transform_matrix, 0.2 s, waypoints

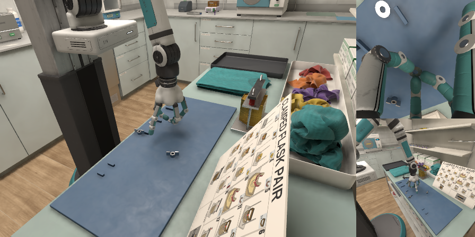R 467 -146 53, 0 0 -100, 99 -11 0, 16, tips 0 -17 133, 99 -32 141, 9 12 133, -9 13 133, -92 -30 145. Base. Camera 739 -759 496, -31 78 -54, 94 35 -4
matrix: 0.111 0.994 0.002 0.467 0.994 -0.111 0.002 -0.146 0.002 0.002 -1.000 0.053; gripper: 0.016; thumb: 0.000 -0.017 0.133; index: 0.099 -0.032 0.141; middle: 0.009 0.012 0.133; ring: -0.009 0.013 0.133; little: -0.092 -0.030 0.145
base: 0.000 0.000 0.000

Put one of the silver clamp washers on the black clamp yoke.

matrix: 0.110 0.994 0.002 0.500 0.994 -0.110 0.001 -0.122 0.002 0.002 -1.000 0.071; gripper: 0.002; thumb: 0.000 -0.009 0.127; index: 0.100 -0.032 0.140; middle: 0.005 0.007 0.128; ring: -0.005 0.006 0.128; little: -0.092 -0.030 0.143
